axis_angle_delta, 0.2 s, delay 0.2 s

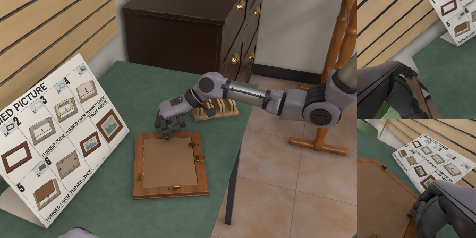R 592 -234 882, 22 13 -97, 84 48 26, 0, tips 21 44 80, 20 47 124, 5 43 74, -11 40 66, -27 38 60. L 593 425 989, 0 0 -100, -100 0 0, 96, tips 15 12 123, 26 -105 124, 5 -106 125, -16 -106 122, -40 -102 103. Camera 247 604 1667, 26 -74 -62, -94 -33 -1

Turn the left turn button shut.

right position: -0.3 0.1 0.0; thumb: 0.0 0.0 0.0; index: 0.0 -0.2 -0.1; middle: 0.0 0.0 0.0; ring: 0.0 0.0 0.0; little: 0.0 0.0 0.0
left position: 0.0 0.0 0.0
